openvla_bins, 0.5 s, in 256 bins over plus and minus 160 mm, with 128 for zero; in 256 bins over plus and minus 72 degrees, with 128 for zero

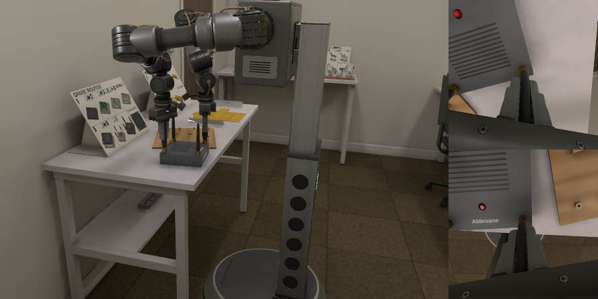R -82 -89 1648, -3 94 34, -2 -34 94, 11. L -240 -53 1538, -2 94 34, -61 25 -75, 11. Base. Camera 596, 2 -94 -34

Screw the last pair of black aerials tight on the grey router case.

128 128 128 126 221 162 0 128 128 128 126 221 161 0 128 128 128
